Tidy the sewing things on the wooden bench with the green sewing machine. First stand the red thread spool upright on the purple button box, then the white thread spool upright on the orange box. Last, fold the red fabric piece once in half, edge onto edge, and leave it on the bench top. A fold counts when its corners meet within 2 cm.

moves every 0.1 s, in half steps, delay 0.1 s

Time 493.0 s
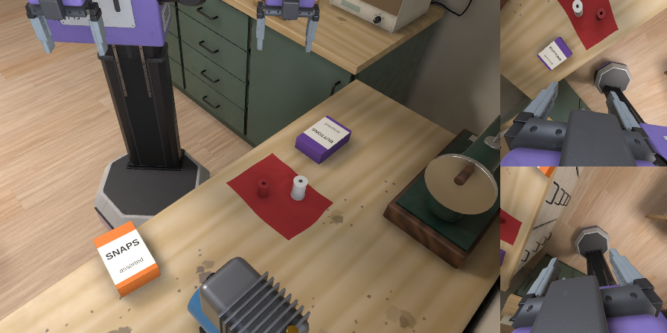C549 R418611422500600500400500500094e346555465 L522617442500600500400500500094e450547482

hold
L498508493500504500500
L497522482499508502495
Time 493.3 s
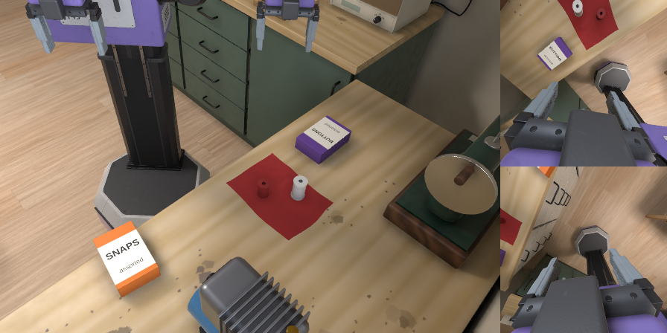C549 R418611423500600500400500500094e346555465 L522617442500600500400500501094e450547482

L495542463499516502500
L494558447497522500496
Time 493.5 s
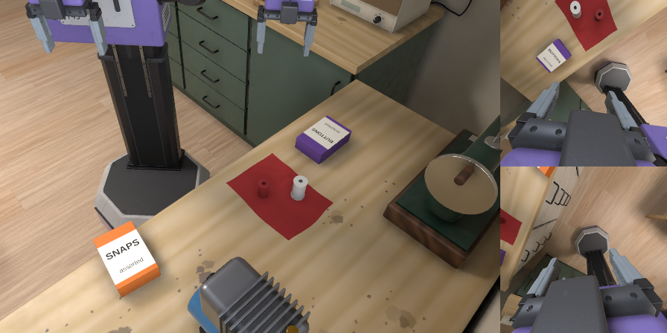C549 R418611423500600500400500500094e346555465 L522620439500600499400500505089e451547480

L490572433497528500500
L490582424494530500497e525520453
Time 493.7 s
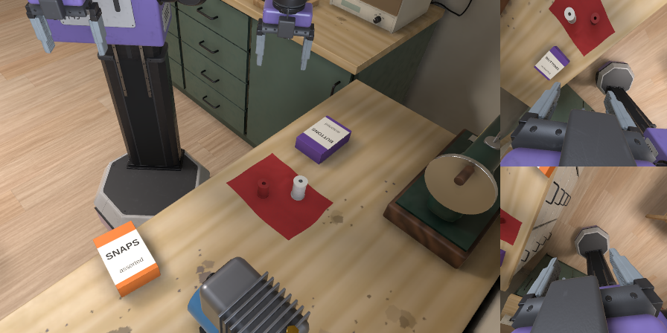C549 R418611422500600500400500500094e346555465 L521627433500600499401500514085e453548477

L489588421496532502500e529526449
L489588421496534502496e532530446
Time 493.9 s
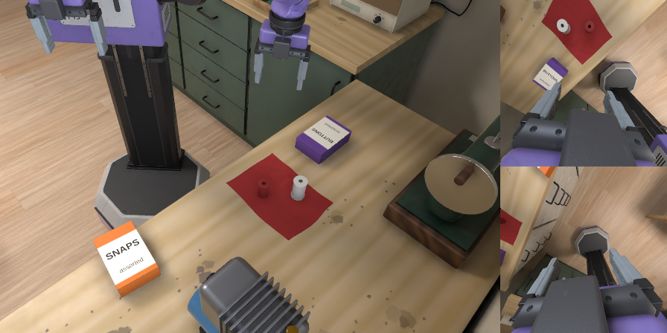C549 R418611422500600500400500500094e346555465 L520635426499600498403499524082e456551472

L488588420493534502500e535534448
L488588420493534502496
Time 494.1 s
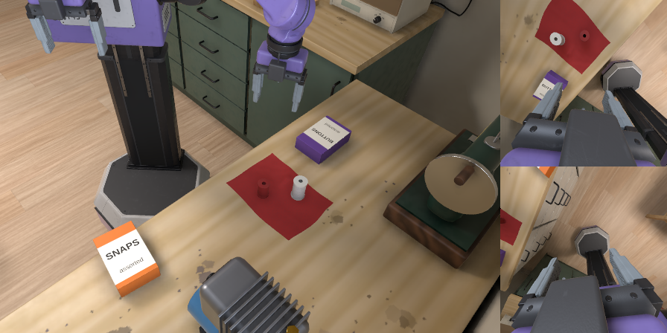C549 R418611422500600500400500500094e346555465 L519641420498600497405499532078e458552469

L489588421494534500500
L489588421494534500497
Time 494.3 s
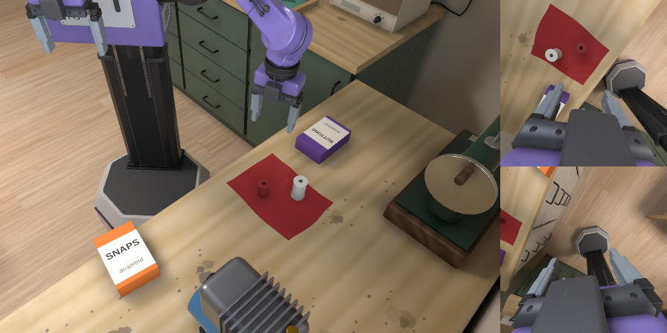C549 R418611422500600500400500500094e346555465 L518652411497600496411499545074e463558461

L488582426494532500500
L490574433494528500500e528550453
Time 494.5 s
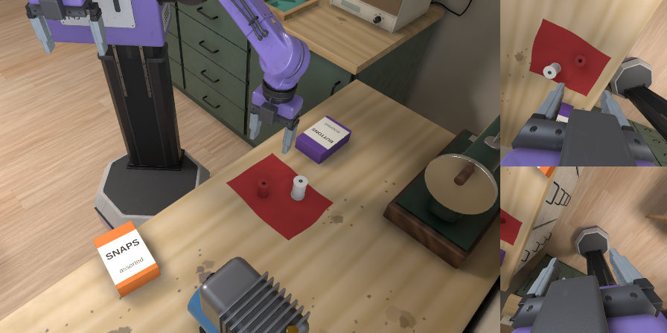C549 R418611422500600500400500500094e346555465 L517658406496600495415499552071e465560459

L492560445494522500500e520544462
L495544461496516502500
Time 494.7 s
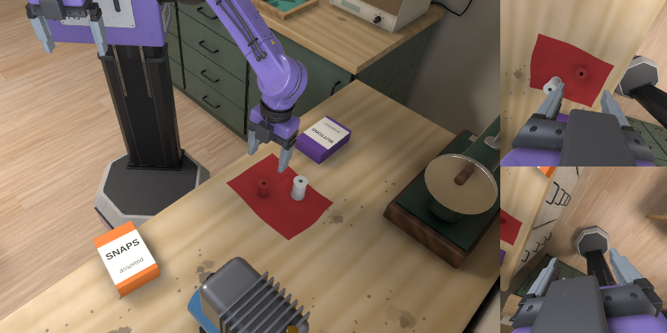C549 R418611422500600500400500500094e346555465 L516665399495600495420499560071e468565455

L494526476497510500500
hold
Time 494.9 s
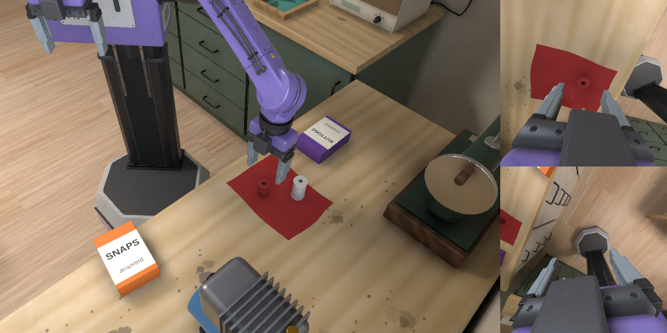C549 R418611422500600500400500500094e346555465 L516669396494600494423499564071e470570451

L500502497498502499500
L500498500
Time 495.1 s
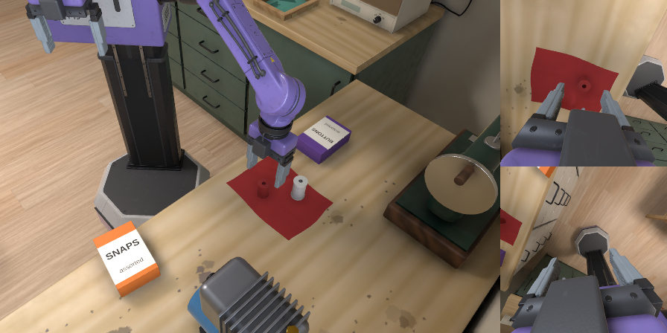C549 R418611422500600500400500500094e346555465 L516669395494600494423500564071e470570451

hold
hold
L500500500
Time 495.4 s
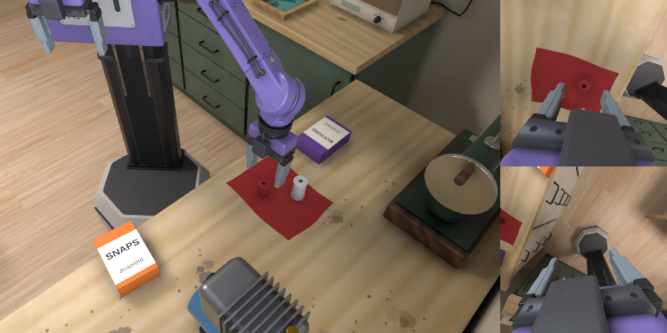C549 R418611422500600500400500500094e346555465 L516669395495600493424500565071e470570451

L500504500
L499520502
L499538502
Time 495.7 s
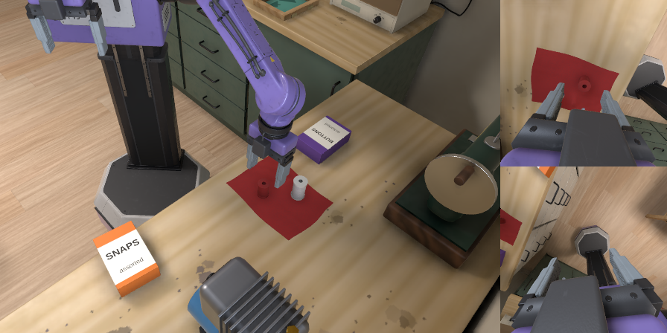C549 R418611422500600500400500500094e346555465 L516670395495600493424500565071e470570450

L500554503
R500500500 L502560501
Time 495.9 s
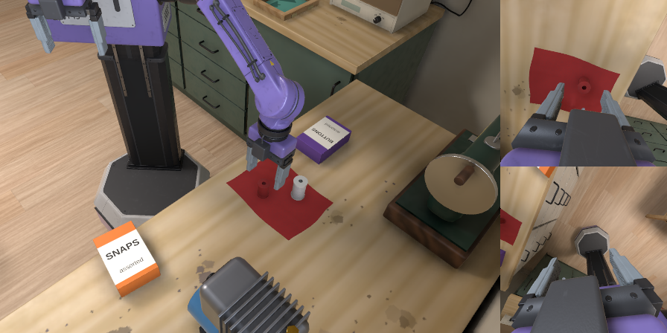C549 R418611423500600500400500500094e346555465 L515674395495600494424500565071e471572449

L502554501
L499542502
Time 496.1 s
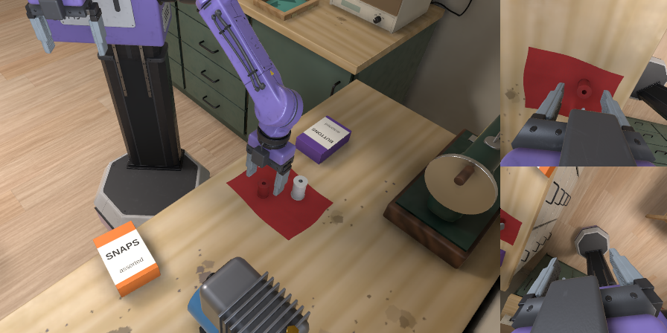C549 R418611422500600500400500500094e346555465 L516678395494600494424500565071e472574448

L499524502e499514492
Le495508496
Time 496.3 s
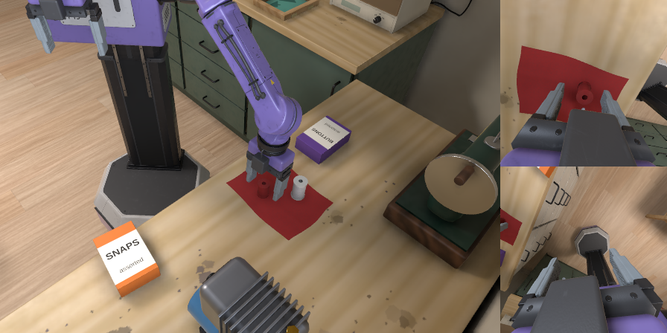C549 R418611422500600500400500500094e346555465 L516683396494600494424500565071e473576447

hold
hold
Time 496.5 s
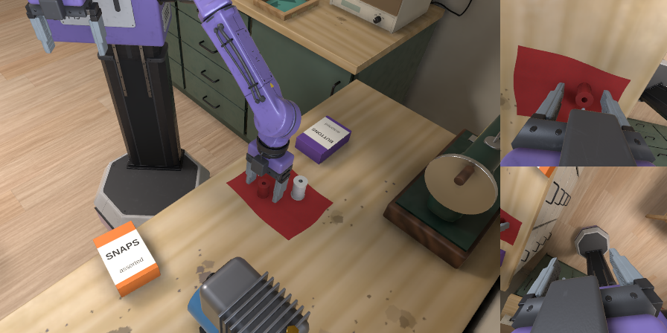C549 R418611422500600500400500500094e346555465 L516684396495600494424500565071e473577447

hold
L500500500500500500460
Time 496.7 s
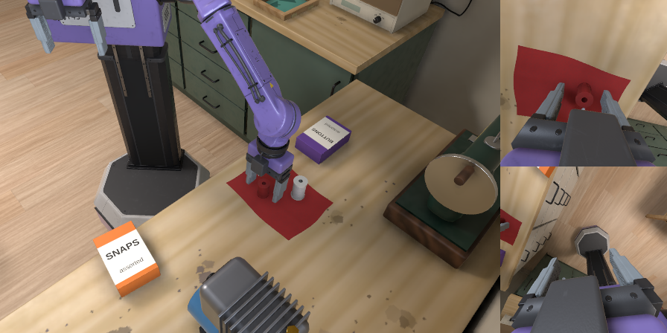C549 R418611422500600500400500500094e346555465 L516684396495600493424500565071e473577447

L498500499500500500460
L498500499500500500460
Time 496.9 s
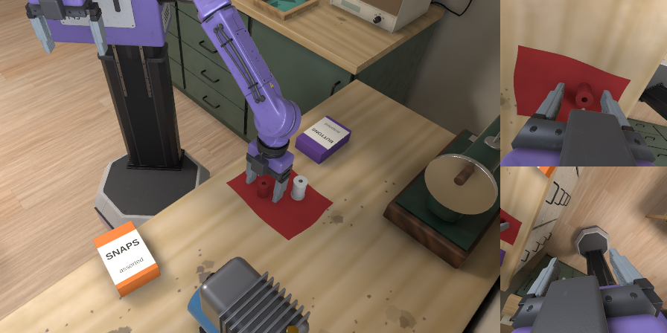C549 R418611422500600500400500500094e346555465 L516684396495600493424500565065e473577447

L499498502500500500465
hold
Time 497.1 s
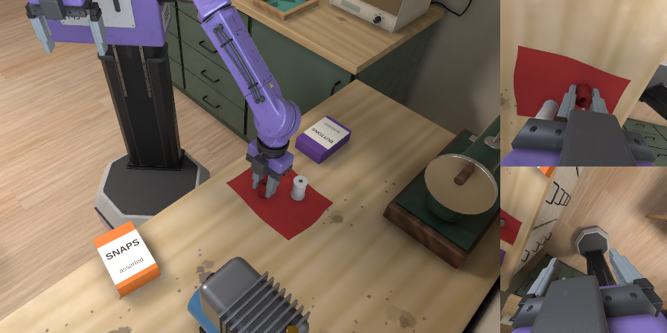C549 R418611422500600500400500500094e346555465 L516684395495600493424500565028e473577447

hold
L500500500
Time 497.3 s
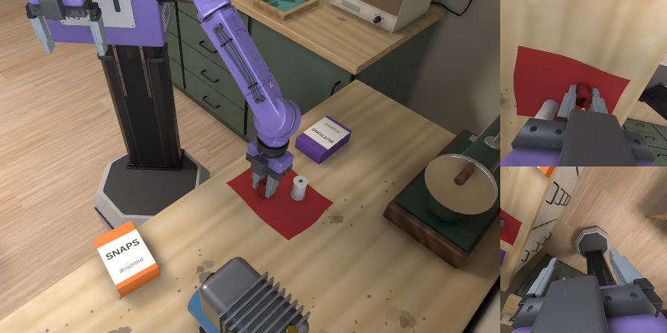C549 R418611422500600500400500500094e346555465 L516684396495600493424500565028e473577447

hold
hold
L500486500
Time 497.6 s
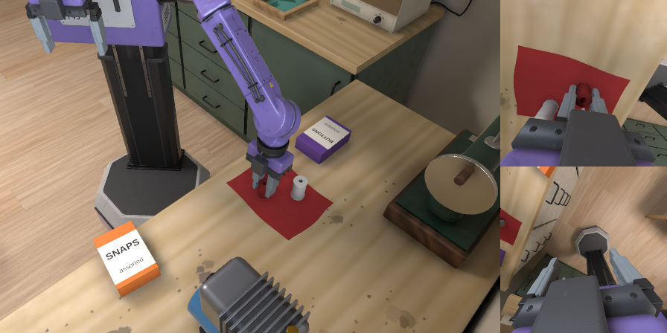C549 R418611422500600500400500500094e346555465 L516684396495600493424500565028e473577447

L500468500
L500452500
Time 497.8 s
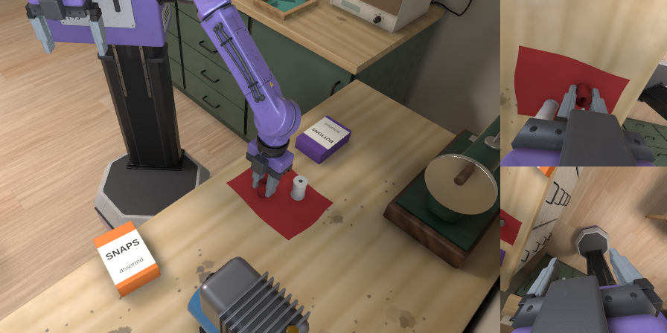C549 R418611422500600500400500500094e346555465 L516681395495600493424500565028e472576447

L499444502
L499450502
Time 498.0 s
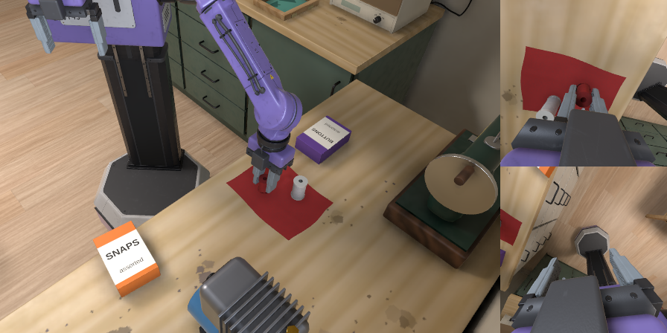C549 R418611422500600500400500500094e346555465 L516676396495600493424500565028e472573449

L500462500
L500480500
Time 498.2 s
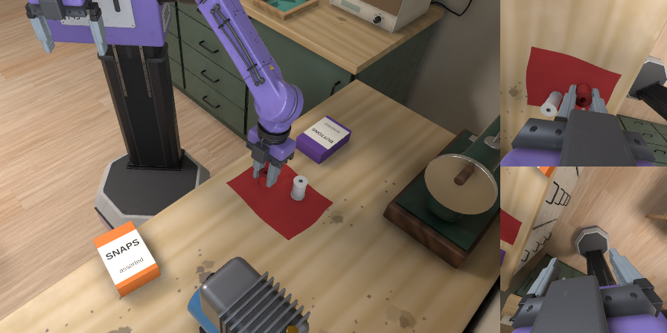C549 R418611423500600500400500500094e346555465 L515672396495600493424500565028e471571450

L500492500
L500498500
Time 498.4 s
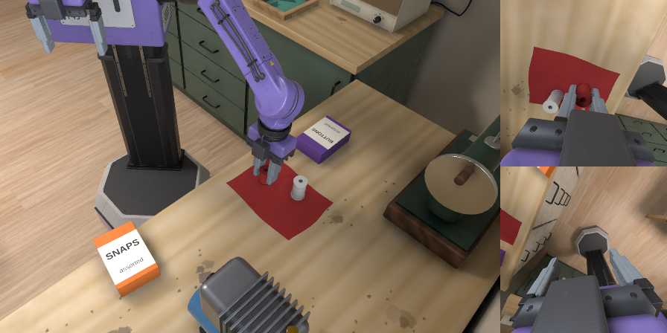C549 R418611423500600500400500500094e346555465 L515671396495600493424500565028e471570451

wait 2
L512498513
L527496529e510492506
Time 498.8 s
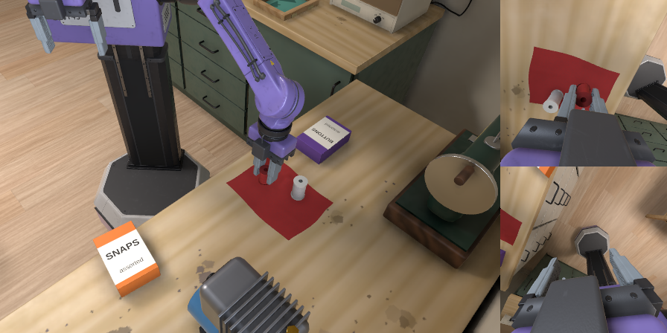C549 R418611422500600500400500500094e346555465 L516671396495600493424500565028e471570451

L547492549e519484514
L559490566e528480519
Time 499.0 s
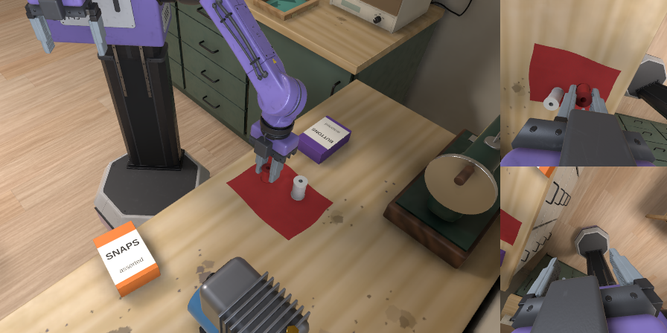C549 R418611422500600500400500500094e346555465 L519671399495600493424500565028e473569452

L572490579e538478526
L578488584e543480527
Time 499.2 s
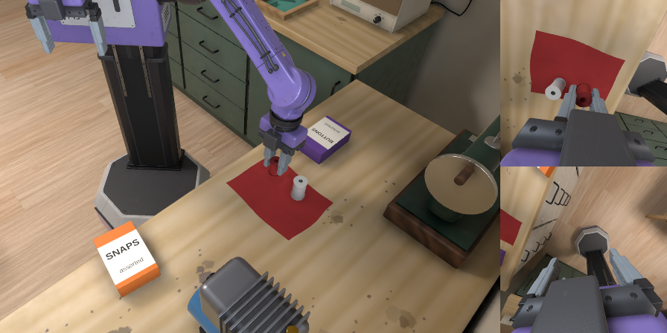C549 R418611422500600500400500500094e346555465 L525670405494600493424500565028e476567454

L581488587e546482530
L579488589e546484530
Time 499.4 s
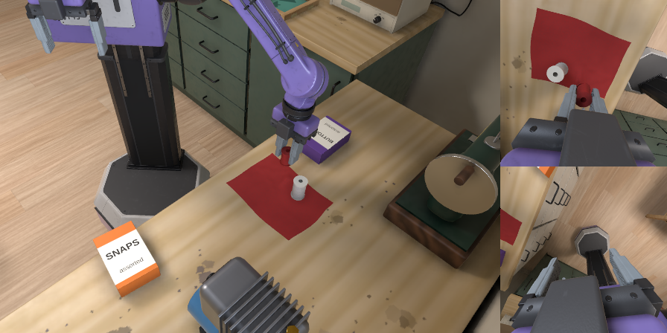C549 R418611423500600500400500500094e346555465 L530669411494600493424500565028e478566456

L579488589e547488531
L578490587e549492530
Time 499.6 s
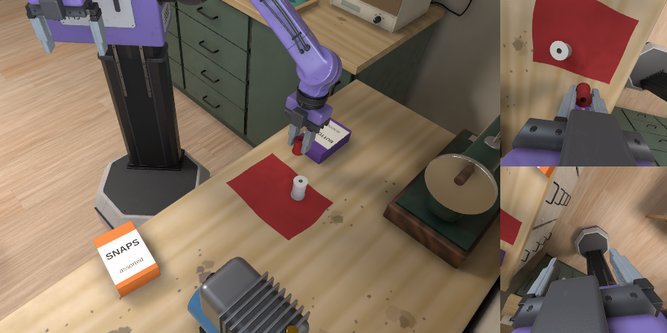C549 R418611422500600500400500500094e346555465 L540668422494600493424500565028e485563460

L575498582e550498528
L567510572e550506522
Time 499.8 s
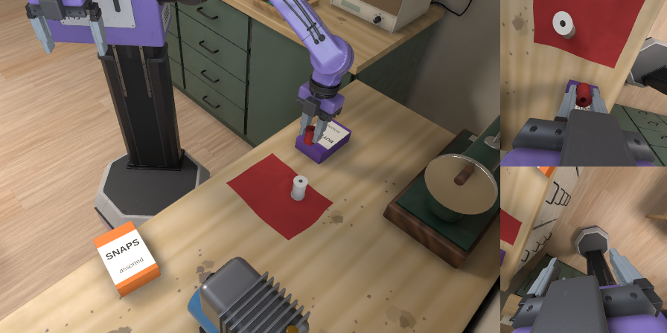C549 R418611422500600500400500500094e346555465 L547667430494600493424500565028e490563463

L550524555e542512513
L535530536e533516505
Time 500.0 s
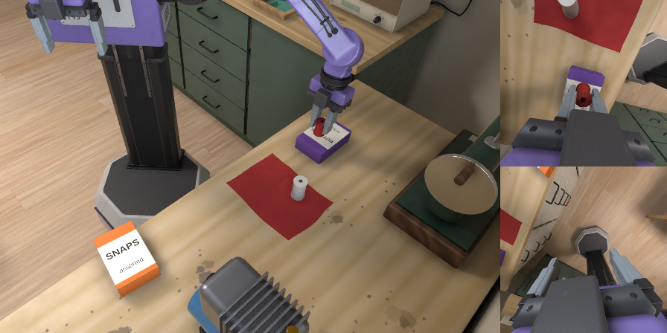C549 R418611423500600500400500500094e346555465 L552667435494600493424500565028e493563464

L518532519e523516499
L506528508e514514496
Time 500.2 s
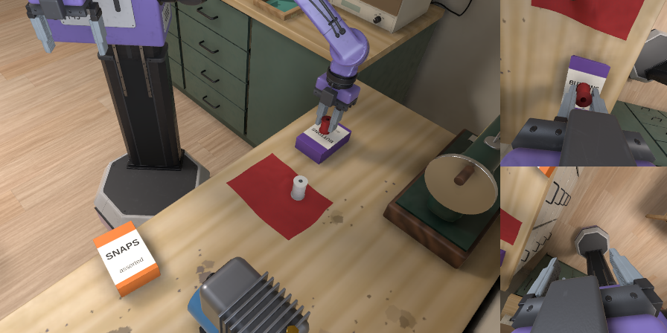C549 R418611423500600500400500500094e346555465 L556671439494600493424500565028e497566465

L500516503e507508495
hold
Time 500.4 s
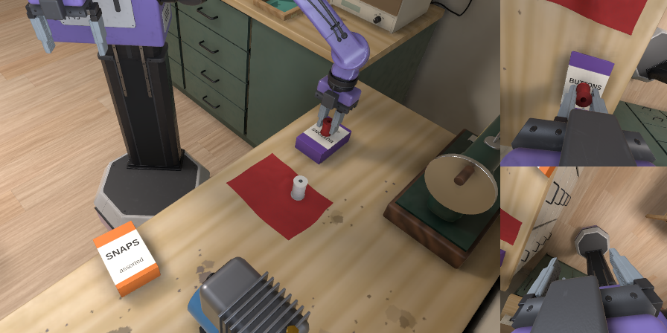C549 R418611422500600500400500500094e346555465 L557673440494600494424500565028e498566464

hold
hold
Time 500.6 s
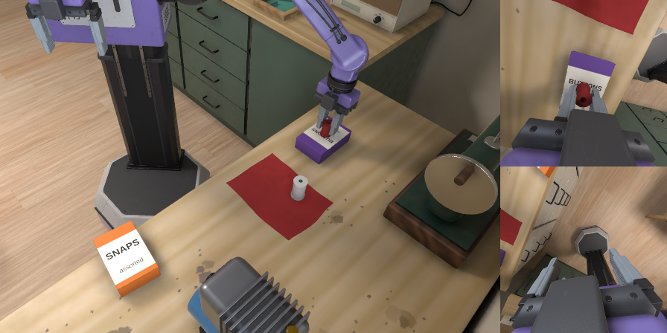C549 R418611422500600500400500500094e346555465 L557674440494600494424500565028e498566464

L498500499500500500540
L498500499500500500540
